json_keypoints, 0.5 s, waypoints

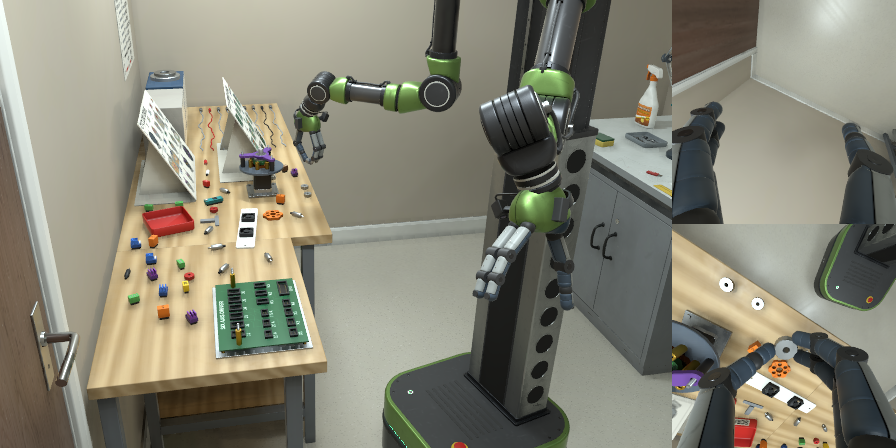R 334 -507 955, -2 6 -100, -39 92 7, 17, tips 0 -17 145, 12 17 146, -12 17 146. L 532 686 1183, 33 34 -88, -94 6 -33, 126, tips 0 75 145, 12 -74 147, -12 -74 147. Base. Camera 1101 1258 1654, -40 -81 -43, -90 44 1
{"right": {"points": [336.8, -514.7, 1074.8, 341.1, -524.0, 953.8, 326.5, -489.7, 956.4], "thumb": [0.0, -17.4, 144.7], "index": [11.5, 17.1, 146.2], "middle": [-11.5, 17.1, 146.3]}, "left": {"points": [491.5, 644.8, 1288.8, 462.8, 690.6, 1159.1, 600.3, 681.5, 1207.8], "thumb": [0.0, 75.2, 145.4], "index": [11.5, -74.1, 146.5], "middle": [-11.5, -74.1, 146.5]}, "base": [0.0, 0.0, 0.000]}

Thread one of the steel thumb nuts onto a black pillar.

{"right": {"points": [373.1, -555.7, 1105.7, 374.7, -558.4, 985.2, 365.5, -537.7, 986.8], "thumb": [0.0, -10.4, 142.1], "index": [11.5, 12.0, 145.0], "middle": [-11.5, 10.3, 144.3]}, "left": {"points": [491.4, 644.6, 1288.9, 462.7, 690.6, 1159.3, 600.2, 681.4, 1207.9]}}
